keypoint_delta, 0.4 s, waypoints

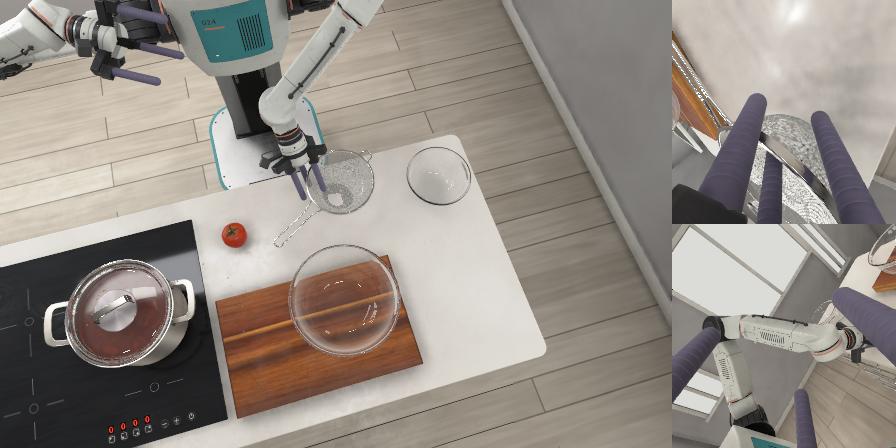R -341 726 622, 97 7 -22, -22 9 -97, 116. L -64 1096 487, 30 81 -50, -28 58 77, 50. Camera 2042, 0 94 33, 100 0 0

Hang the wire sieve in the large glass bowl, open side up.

R500500500500500501500499501 L503507502500500499500499499
